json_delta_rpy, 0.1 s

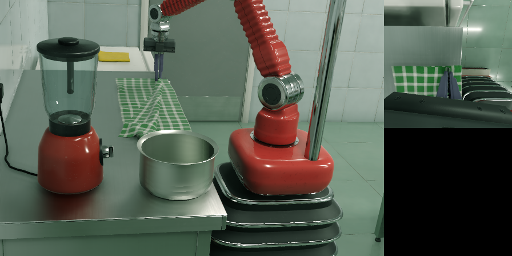R 391 -458 15, -1 0 -100, -99 14 1, 3. Camera 690 1697 693, -19 -90 -38, -98 18 7

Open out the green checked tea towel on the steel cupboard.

{"arm": {"position": {"x": 3.0, "y": -0.3, "z": 8.0}, "grip": 0.04}}
